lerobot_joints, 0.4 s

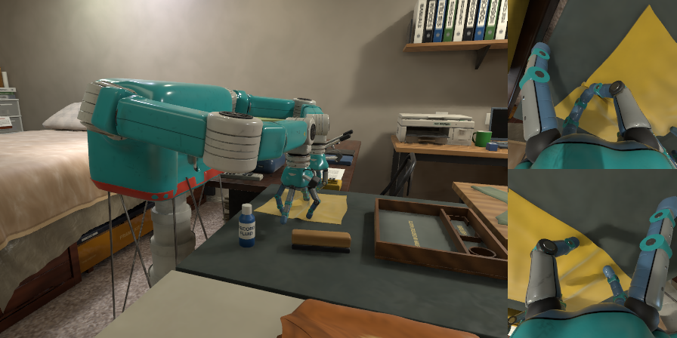R joints 82 28 -73 98 81 -89 -89, 417 -31 794, 0 0 -100, -99 10 0, 54, tips 0 -34 123, 94 0 110, 0 34 123, -94 0 110. L joints 76 53 -73 112 -97 85 69, 424 178 792, 0 0 -100, 100 -9 0, 0, tips 0 3 119, 76 0 122, 0 -7 118, -79 0 120. Torso joints 333. Base. Camera 589 -802 1095, -34 91 -23, 93 36 0
{"right_j1.pos": 82.4, "right_j2.pos": 27.8, "right_j3.pos": -73.0, "right_j4.pos": 97.8, "right_j5.pos": 81.3, "right_j6.pos": -88.8, "right_j7.pos": -88.6, "right_grip.pos": 43, "right_thumb_x.pos": 0.0, "right_thumb_y.pos": -33.5, "right_thumb_z.pos": 123.3, "right_index_x.pos": 94.4, "right_index_y.pos": 0.0, "right_index_z.pos": 110.2, "right_middle_x.pos": 0.0, "right_middle_y.pos": 33.6, "right_middle_z.pos": 123.2, "right_ring_x.pos": -94.4, "right_ring_y.pos": 0.0, "right_ring_z.pos": 110.2, "left_j1.pos": 76.0, "left_j2.pos": 52.7, "left_j3.pos": -72.5, "left_j4.pos": 112.2, "left_j5.pos": -96.9, "left_j6.pos": 85.0, "left_j7.pos": 69.4, "left_grip.pos": 0, "left_thumb_x.pos": 0.0, "left_thumb_y.pos": 3.2, "left_thumb_z.pos": 119.2, "left_index_x.pos": 75.7, "left_index_y.pos": 0.0, "left_index_z.pos": 121.9, "left_middle_x.pos": 0.0, "left_middle_y.pos": -7.1, "left_middle_z.pos": 118.4, "left_ring_x.pos": -79.5, "left_ring_y.pos": 0.0, "left_ring_z.pos": 120.3, "t1.pos": 332.5, "forward.pos": 0.0, "left.pos": 0.0, "turn_left.pos": 0.0}

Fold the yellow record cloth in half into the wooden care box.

{"right_j1.pos": 81.7, "right_j2.pos": 27.6, "right_j3.pos": -73.5, "right_j4.pos": 97.5, "right_j5.pos": 80.6, "right_j6.pos": -88.3, "right_j7.pos": -88.8, "right_grip.pos": 42, "right_thumb_x.pos": 0.0, "right_thumb_y.pos": -33.7, "right_thumb_z.pos": 123.4, "right_index_x.pos": 96.6, "right_index_y.pos": 0.0, "right_index_z.pos": 108.7, "right_middle_x.pos": 0.0, "right_middle_y.pos": 33.1, "right_middle_z.pos": 123.1, "right_ring_x.pos": -96.7, "right_ring_y.pos": 0.0, "right_ring_z.pos": 108.8, "left_j1.pos": 75.9, "left_j2.pos": 52.7, "left_j3.pos": -72.6, "left_j4.pos": 112.0, "left_j5.pos": -96.9, "left_j6.pos": 84.9, "left_j7.pos": 69.3, "left_grip.pos": 0, "left_thumb_x.pos": 0.0, "left_thumb_y.pos": 1.6, "left_thumb_z.pos": 118.3, "left_index_x.pos": 75.6, "left_index_y.pos": 0.0, "left_index_z.pos": 121.9, "left_middle_x.pos": 0.0, "left_middle_y.pos": -4.1, "left_middle_z.pos": 117.5, "left_ring_x.pos": -77.6, "left_ring_y.pos": 0.0, "left_ring_z.pos": 121.3, "t1.pos": 332.4, "forward.pos": 0.0, "left.pos": 0.0, "turn_left.pos": 0.0}
